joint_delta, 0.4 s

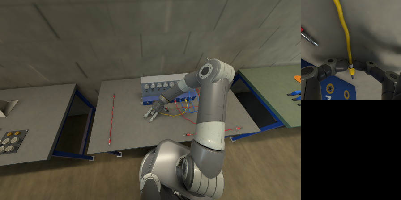R joints -9 56 28 114 -60 11 -90, 450 332 804, 1 28 -96, -97 22 5, 9, tips 0 -17 157, 30 125 157, 0 15 160, -30 125 157. Torso joints 841. Base. Head 24 56. Camera 5 185 1698, 51 22 -83, 40 -92 0

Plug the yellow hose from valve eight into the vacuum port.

R501503501499500500498491t500502501i500500500m500494500r500500500
